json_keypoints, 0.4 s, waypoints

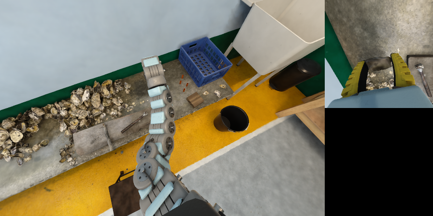R 745 -154 206, 16 -4 -99, -99 -4 -16, 61. Base. Camera 271 -23 902, 33 -15 -93, -41 -91 0
{"arm": {"points": [725.9, -148.4, 324.1, 785.1, -151.9, 212.2, 705.6, -155.4, 199.3]}, "base": [0.0, 0.0, 0.000]}

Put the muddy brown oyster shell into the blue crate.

{"arm": {"points": [725.4, -148.4, 323.9, 782.0, -152.0, 211.7, 708.0, -155.3, 199.6]}, "base": [0.9, -129.8, -0.001]}
